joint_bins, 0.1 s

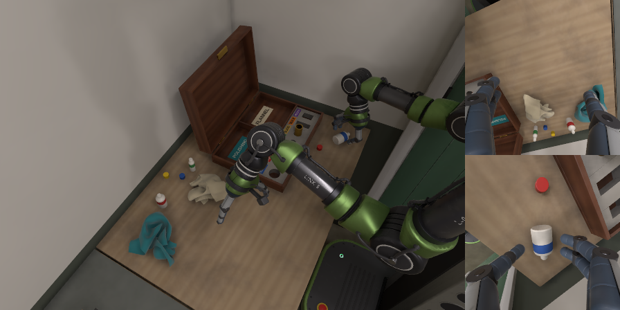R joints 19 -12 95 6 -110 13, 342 -308 51, 18 -11 -98, 83 -51 21, 55, tips 0 -37 145, 12 36 146, -12 36 146. L joints -11 2 104 -39 -94 -111, 497 212 199, 0 0 -100, 42 91 0, 126, tips 0 75 145, 12 -74 147, -12 -74 147. Torso joints 816. Base. Camera 285 592 983, 32 -52 -79, -87 -49 -3

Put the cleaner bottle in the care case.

129 131 124 129 126 127 112 128 128 128 128 128 128 128 128 128 128 128 128 128 128 128 255 128 128 128 128 128 128 128 128 128 128 128 128 128
